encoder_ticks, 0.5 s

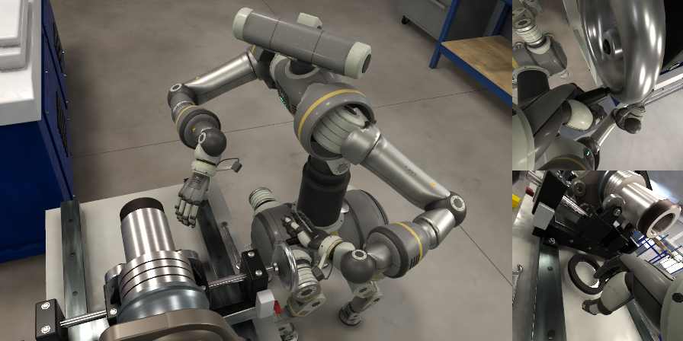R joints 87 10 -81 113 32 -70 51, 524 186 123, 13 16 -98, 63 75 21, 42, tips 13 12 105, 18 66 106, 3 66 105, -10 68 102, -23 69 92. L joints -40 38 59 126 143 -81 107, 335 326 210, 45 -79 42, 0 47 88, 0, tips 13 -43 101, 19 -41 105, 6 -40 104, -10 -38 102, -23 -40 92. Torso joints 180. Camera 679 948 1006, -28 -68 -68, -94 33 6
3040,2166,1126,3332,2409,1254,2626,42,13,12,105,18,66,106,3,66,105,-10,68,102,-23,69,92,1597,2476,2718,3476,3676,1128,3269,0,13,-43,101,19,-41,105,6,-40,104,-10,-38,102,-23,-40,92,180

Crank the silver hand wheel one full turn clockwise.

3043,2163,1127,3331,2411,1251,2625,42,13,12,105,18,66,105,3,66,105,-10,67,102,-23,68,91,1631,2455,2600,3394,3628,1106,3171,0,17,-65,87,16,-25,96,5,-33,100,-10,-38,101,-23,-40,92,179
